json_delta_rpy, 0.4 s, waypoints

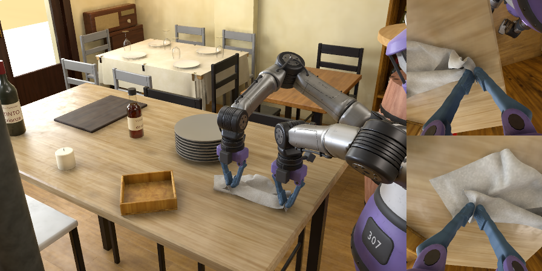R 470 -300 26, 0 0 -100, -66 75 0, 2. L 349 -160 31, 0 0 -100, -66 75 0, 2. Camera 738 740 711, -16 -88 -44, -98 19 -3

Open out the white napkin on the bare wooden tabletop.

{"right": {"position": {"x": -6.3, "y": -8.1, "z": 44.9}, "rotation": {"roll": 0.0, "pitch": 0.0, "yaw": -0.1}}, "left": {"position": {"x": -5.5, "y": -6.2, "z": 46.9}, "grip": 0.01}}
